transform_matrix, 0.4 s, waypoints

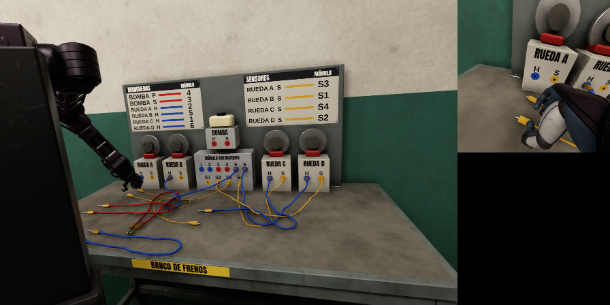R 491 -253 40, 40 27 -88, 55 -83 -1, 14, tips 14 21 90, 14 57 92, 6 37 62, -8 34 55, -18 32 50. Base. Camera -688 -199 423, 88 -41 -22, -44 -90 -7
matrix: 0.730 0.554 0.400 0.491 0.483 -0.832 0.273 -0.253 0.484 -0.007 -0.875 0.040; gripper: 0.014; thumb: 0.014 0.021 0.090; index: 0.014 0.057 0.092; middle: 0.006 0.037 0.062; ring: -0.008 0.034 0.055; little: -0.018 0.032 0.050
base: 0.000 0.000 0.000

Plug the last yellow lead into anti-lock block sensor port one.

matrix: 0.724 0.561 0.401 0.493 0.491 -0.828 0.272 -0.256 0.485 0.000 -0.875 -0.004; index: 0.014 0.058 0.092
